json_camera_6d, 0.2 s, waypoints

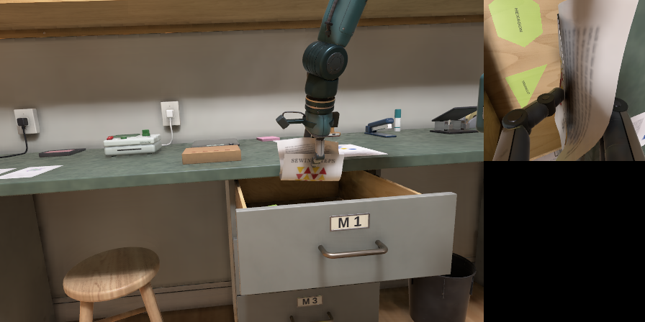R 166 0 699, 2 86 51, -10 -50 86, 0, tips 0 -6 121, 10 8 122, -10 7 121. Camera 336, -5 -98 -18
{"arm": {"position": [0.166, 0.000, 0.699], "rotation": [-0.995, 0.070, -0.072, -0.098, -0.501, 0.860], "gripper": 0.000, "thumb": [0.000, -0.006, 0.121], "index": [0.010, 0.008, 0.122], "middle": [-0.010, 0.007, 0.121]}}

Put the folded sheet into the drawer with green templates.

{"arm": {"position": [0.168, 0.028, 0.705], "rotation": [-0.995, 0.067, -0.073, -0.096, -0.476, 0.874], "gripper": 0.000, "thumb": [0.000, 0.001, 0.118], "index": [0.010, -0.002, 0.117], "middle": [-0.010, -0.002, 0.117]}}
